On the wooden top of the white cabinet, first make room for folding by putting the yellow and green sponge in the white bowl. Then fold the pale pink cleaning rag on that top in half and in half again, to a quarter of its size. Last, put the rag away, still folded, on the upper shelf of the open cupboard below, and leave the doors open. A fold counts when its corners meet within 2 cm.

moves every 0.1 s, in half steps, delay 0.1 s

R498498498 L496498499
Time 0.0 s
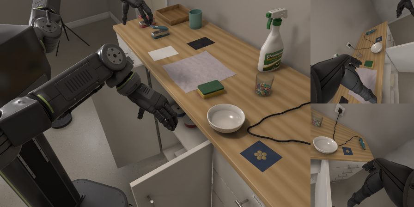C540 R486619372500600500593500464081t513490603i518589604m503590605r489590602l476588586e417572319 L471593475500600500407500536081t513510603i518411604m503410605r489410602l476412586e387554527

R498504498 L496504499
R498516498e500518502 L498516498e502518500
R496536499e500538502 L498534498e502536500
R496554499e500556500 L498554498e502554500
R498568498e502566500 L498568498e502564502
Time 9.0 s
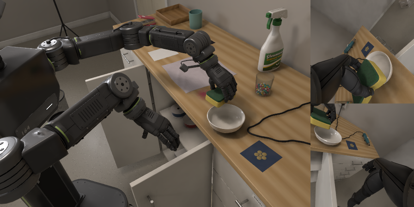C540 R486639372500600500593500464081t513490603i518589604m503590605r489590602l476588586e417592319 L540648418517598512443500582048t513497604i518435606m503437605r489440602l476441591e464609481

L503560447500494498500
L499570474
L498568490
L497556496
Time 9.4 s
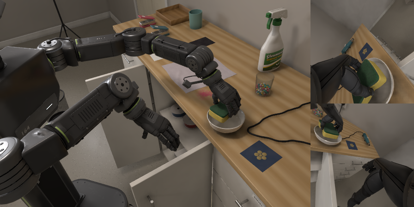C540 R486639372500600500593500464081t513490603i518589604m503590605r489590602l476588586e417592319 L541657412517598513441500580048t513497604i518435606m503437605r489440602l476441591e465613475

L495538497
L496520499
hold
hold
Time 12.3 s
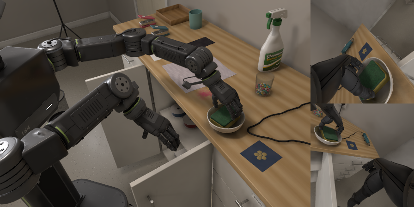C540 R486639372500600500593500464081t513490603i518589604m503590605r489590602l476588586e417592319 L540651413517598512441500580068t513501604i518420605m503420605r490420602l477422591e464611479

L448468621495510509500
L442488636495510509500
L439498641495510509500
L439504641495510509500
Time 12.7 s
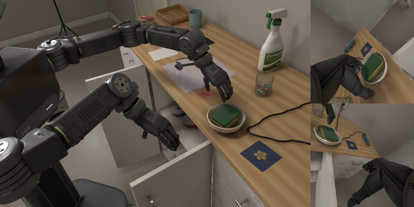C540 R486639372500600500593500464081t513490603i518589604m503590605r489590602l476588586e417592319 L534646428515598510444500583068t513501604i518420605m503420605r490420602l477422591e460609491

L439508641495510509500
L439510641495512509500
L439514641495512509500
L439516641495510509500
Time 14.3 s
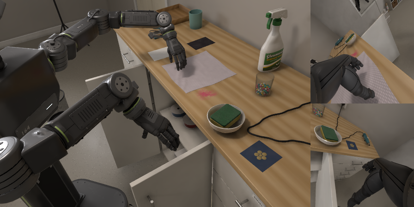C540 R486639372500600500593500464081t513490603i518589604m503590605r489590602l476588586e417592319 L503662504501600499461502592068t513501604i518420605m503420605r490420602l477422591e423608528

L496534501
hold
hold
hold
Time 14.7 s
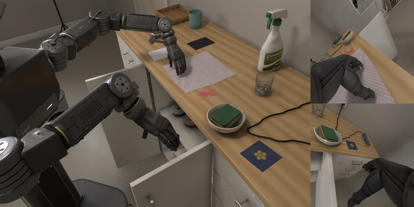C540 R486639372500600500593500464081t513490603i518589604m503590605r489590602l476588586e417592319 L503667505501600499461501592068t513501604i518420605m503420605r490420602l477422591e423609527

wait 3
L498498498
hold
hold
L498500498
L498504498
L498508498
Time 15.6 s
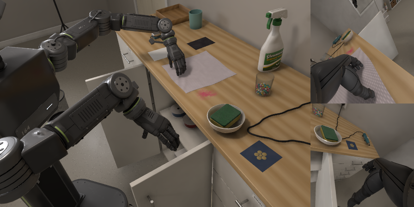C540 R486639372500600500593500464081t513490603i518589604m503590605r489590602l476588586e417592319 L503668505501600499461501592068t513501604i518420605m503420605r490420602l477422591e423609527

L498508498
L498506498
L498504498
L498504498
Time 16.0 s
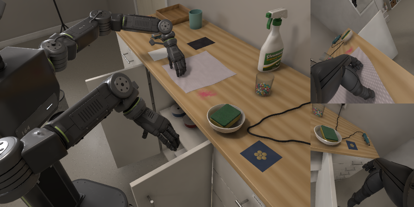C540 R486639372500600500593500464081t513490603i518589604m503590605r489590602l476588586e417592319 L503669505501600499461501592068t513501604i518420605m503420605r490420602l477422591e424609527

L498504498
L495504497
L489504494500498500500
L483504493500496500500
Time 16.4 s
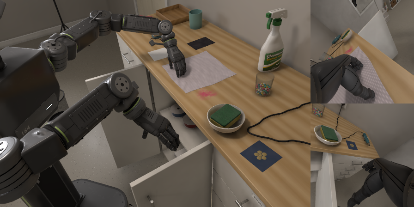C540 R485639372500600500593500464081t513490603i518589604m503590605r489590602l476588586e417592319 L502670505501600499461501592068t512501604i518420605m503421605r490420602l477422591e424609527

L478504492500494500500
L476502492500494500500
L476502490500494500500m501500501
L476502490498494500500t502500501
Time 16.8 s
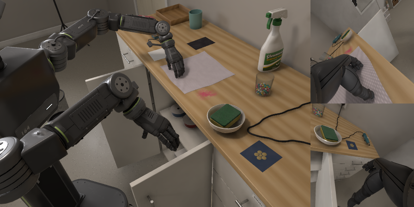C540 R485639372500600500593500464081t513490603i518589604m503590605r489590602l476588586e417592319 L500670504501600499459501591068t511501604i518420605m503420605r490420602l477422591e421608528

L476504490498494500500
L480504491t502500501
Lt503499500
Lt503500500r500502500l500499500
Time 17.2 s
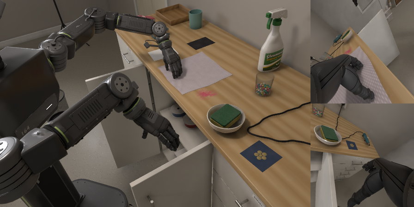C540 R485639372500600500593500464081t513490603i518589604m503590605r489590602l476588586e417592319 L497670502501600499456502590069t511502605i518420605m504421606r490420602l477422590e418607529

Lt502495501i500503501m500501500r500506500l500502501
Lt502489501i500506501m500503500l500503501
hold
Lt502489501i500505500m500503500
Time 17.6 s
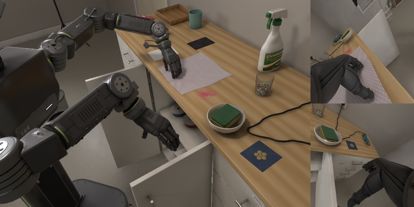C540 R485639372500600500593500464081t513490603i518589604m503590605r489590602l476588586e417592319 L497670502501600499456501590063t511499605i518425606m504423605r490426602l477424591e418606530

Lr500501500l500501500
Lt502495501i500501500r500502500l500501500
Lt502497500l500502500
Lt502498500i500498500r500502500
L498502498t502499500i500498499
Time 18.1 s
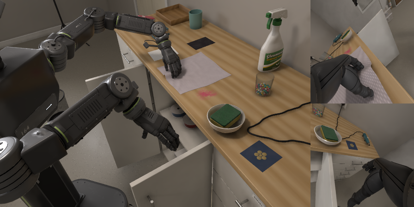C540 R485639372500600500593500464081t513490603i518589604m503590605r489590602l476588586e417592319 L497670502501600499456501590060t511498605i517427606m504424605r490428602l477427592e418606530

L498486498t502499500
L498466500500498500500t502498500
L503452506500490500500t501492500i500503500m500502500r500501500l500501500
L510448512500482500500t501488500i500506500m500504500r500502500
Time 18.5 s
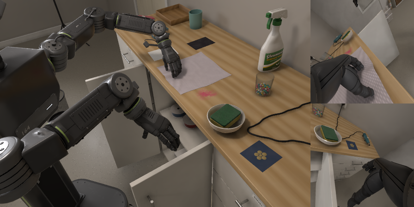C540 R486639372500600500593500464081t513490603i518589604m503590605r489590602l476588586e417592319 L497668502501600499456501590059t513497605i518425605m504424605r490428602l477427592e417606530

L518460523500470500500t500501500i500502500m500501500l500502500
L518474521500472500500t500499500i500505500m500506500r500507500l500507500
L513488516t500495500i500509500m500510500r500511500l500511500
L505494505500490500500t500490500i500512500m500512500r500507500l500505500
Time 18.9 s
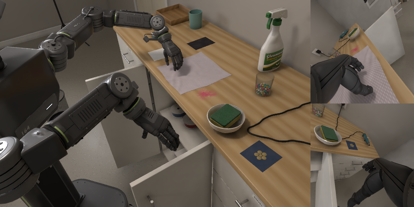C540 R486639372500600500593500464081t513490603i518589604m503590605r489590602l476588586e417592319 L500662505501600499445501583050t513492605i517430605m504429605r490433602l477432592e416605530

Lt500490500i500505500m500510500r500505500l500505500
Lt500496500i500505500r500503500
Li500501500m500501500
Lt500495499i500505500m500501500
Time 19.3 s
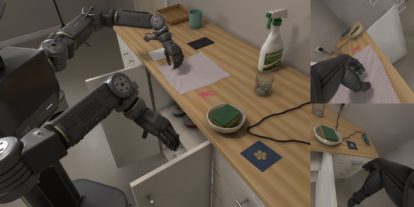C540 R486639372500600500593500464081t513490603i518589604m503590605r489590602l476588586e417592319 L500662506500600499442501582029t513482605i517440605m504441605r490441602l477439592e416605530

L505496507500490500500t500497499i500501500m500501500
L515496518500476500500t500498500
L525494528500462500500
L532492535500452500500
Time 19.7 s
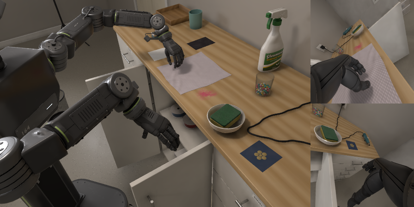C540 R486639372500600500593500464081t513490603i518589604m503590605r489590602l476588586e417592319 L502661508500600499435501576026t513480605i517442605m504441605r490441602l477439592e416605530

L535492539500448498500
L535492539500448498500
L535492539502448498500
L535492539502448498500
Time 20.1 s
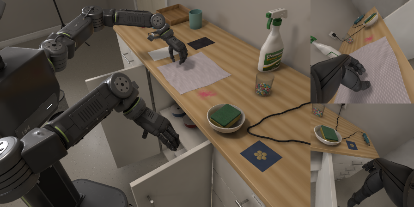C540 R486639372500600500593500464081t513490603i518589604m503590605r489590602l476588586e417592319 L507661513501600499419501559026t513480605i517441605m504441605r490441602l477439592e416605530

L535492541502446498500
L535492541500446498500
L537490538500446498500
L537492538500448500500
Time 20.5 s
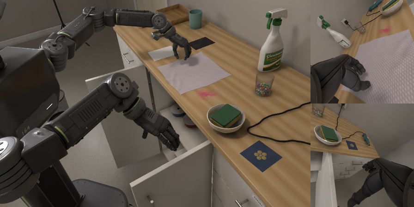C540 R486639372500600500593500464081t513490603i518589604m503590605r489590602l476588586e417592319 L513660520501600499405501531026t513480605i517441605m504441605r490441602l477439592e418605529

L537492538502448500500
L535492539502448500500
L535492541502446498500
L535492541502446498500
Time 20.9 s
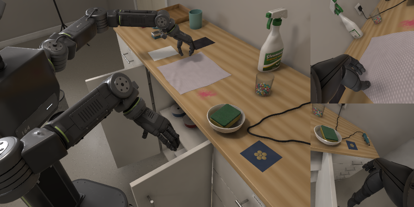C540 R486639372500600500593500464081t513490603i518589604m503590605r489590602l476588586e417592319 L519659525501600499400501508026t513480605i517441605m504441605r490441602l477439592e420606528

L535492541502446498500
L535490541502446500500
L535492539502446500500
L537492538502446500500
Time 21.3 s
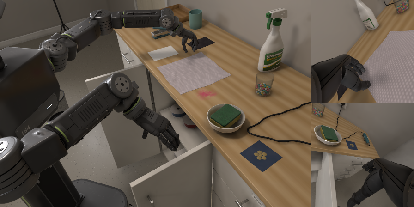C540 R486639372500600500593500464081t513490603i518589604m503590605r489590602l476588586e417592319 L524658531501600500402501480026t513480605i517441605m504441605r490441602l477439592e425609526

L535492539502448500500
L535492539502448498500
L533492537502450498500
L530492533502454500500
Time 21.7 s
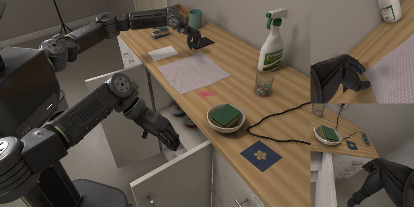C540 R486639372500600500593500464081t513490603i518589604m503590605r489590602l476588586e417592319 L530657538501600500411501454026t513480605i517441605m504441605r490441602l477439592e432612522

L523494524502464500500
hold
hold
hold
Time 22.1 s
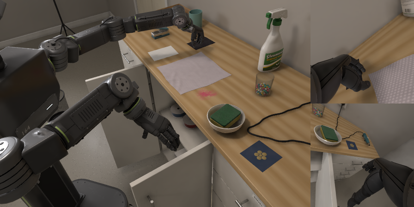C540 R486639372500600500593500464081t513490603i518589604m503590605r489590602l476588586e417592319 L534657542501600501421501439026t513480605i517441605m504441605r490441602l477439592e439614517

hold
hold
L498500498
L503514506
L506532511
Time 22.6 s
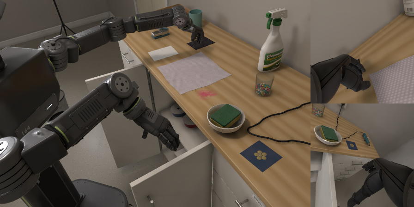C540 R486639372500600500593500464081t513490603i518589604m503590605r489590602l476588586e417592319 L534657542501600501421502438026t513480605i517441605m504441605r490441602l477439592e439614517

L509548515
L508556513
L503554508
L501544504
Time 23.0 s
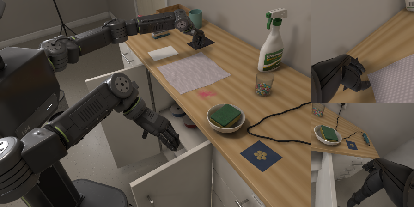C540 R486639372500600500593500464081t513490603i518589604m503590605r489590602l476588586e417592319 L536663544501600501421501439026t513480605i517441605m504441605r490441602l477439592e442616514

L498530500
hold
hold
L496500499
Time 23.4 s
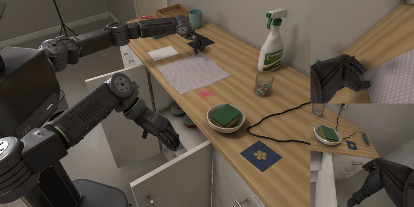C540 R486639372500600500593500464081t513490603i518589604m503590605r489590602l476588586e417592319 L536669544501600501421502439026t513480605i517441605m504441605r490441602l477439592e443619513

hold
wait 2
L496500499
L496502499
L496504499
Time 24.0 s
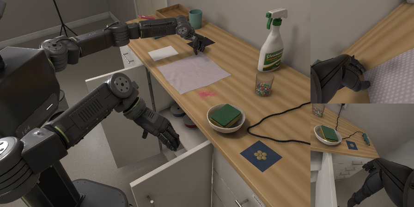C540 R486639372500600500593500464081t513490603i518589604m503590605r489590602l476588586e417592319 L536669544501600501421502439026t513480605i517441605m504441605r490441602l477439592e443619513

L496504499
hold
Lt499501500
hold
Lt499502500
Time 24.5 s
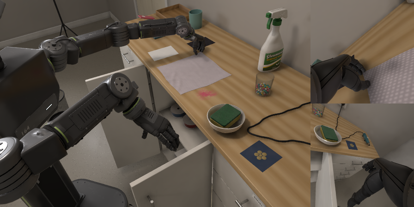C540 R485639372500600500593500464081t513490603i518589604m503590605r489590602l476588586e417592319 L536670544501600501421502438025t513479604i517441605m504441605r490441602l477439592e443619512

L498504498
hold
Lt499498500i500503500m500503500r500502500l500503500
Lt499496500i500505500m500505500r500505500l500505500
Li500505500m500505500
Lt500496500i500506500m500505500r500505500l500505500
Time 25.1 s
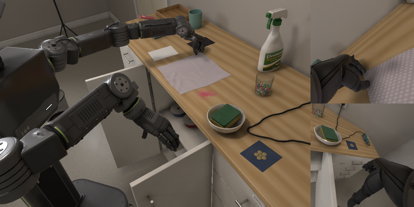C540 R485639371500600500593500464081t513490603i518589604m503590605r489590602l476588586e417592319 L536670544501600501421502438019t513477604i517445606m504446605r490445602l477443592e443619512

Lt500496500i500506500m500505500r500505500l500505500
Lt500496500i500506500m500505500r500505500l500505500
Lt500495500i500506500m500506500r500505500l500505500
Lt500495500i500506500m500506500r500505500l500505500
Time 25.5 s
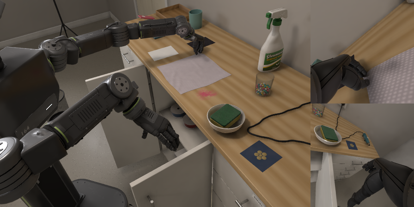C540 R485639372500600500593500464081t513490603i518589604m503590605r489590602l476588586e417592319 L536670544501600501421502438010t513475605i517452606m504452606r490451602l477449592e443619512

Lt500494500i500506500m500506500r500505500l500505500
Lt500494500i500507499m500506500r500505500l500505500
Lt500493500i500507498m500506500r500505500l500505500
Lt500493499m500505499r500505500l500505500
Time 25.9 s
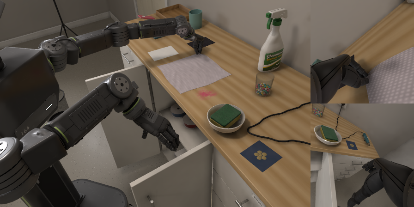C540 R485639372500600500593500464081t513490603i518589604m503590605r489590602l476588586e417592319 L536669544501600501421502438000t513471605i518458605m504458606r490456602l477455592e443619512

Lm500502499r500505500l500505500
Lt501487496i499507497m500503498
L500504500t501482494i499510496m500505497
hold
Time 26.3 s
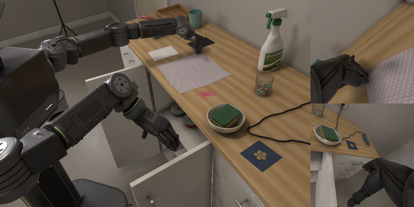C540 R485639372500600500593500464081t513490603i518589604m503590605r489590602l476588586e417592319 L536669544501600501421502438000t513470605i519458605m503460605r490462602l476460592e443619512

Lt501483494i498510496
Lt502483494i496510496
Lt502483494
hold
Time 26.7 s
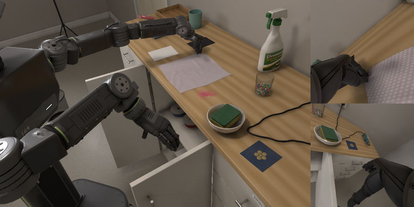C540 R485639372500600500593500464081t513490603i518589604m503590605r489590602l476588586e417592319 L536670544501600501421502438000t511468605i517458605m503461605r490462602l477460592e444619512

hold
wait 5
L486488492500504500500
L475472484500506500500
L461452474502510500500
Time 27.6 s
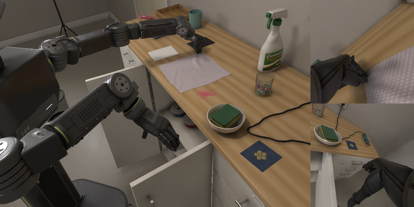C540 R486639372500600500593500464081t513490603i518589604m503590605r489590602l476588586e417592319 L536669544501600501421502439000t510468605i516458605m502460606r490462602l477460592e443619513

L449434466500510500500
L436428460500512500500
L426428460500514500500
L425436464500514500500
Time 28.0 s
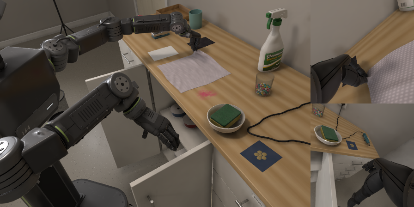C540 R485639372500600500593500464081t513490603i518589604m503590605r489590602l476588586e417592319 L530662540502600502418502442000t510468605i516458605m502460606r490462602l477460592e434614521

L430446470498512500500
L448462479
L467478487498506502500
hold
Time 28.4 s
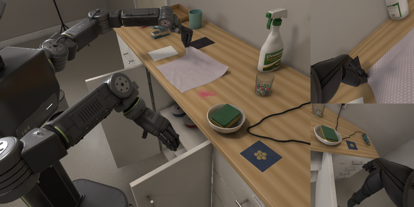C540 R485639372500600500593500464081t513490603i518589604m503590605r489590602l476588586e417592319 L519653535502600502415503448000t510468605i516458605m502460606r490462602l477460592e422606528

hold
hold
L498496498
hold
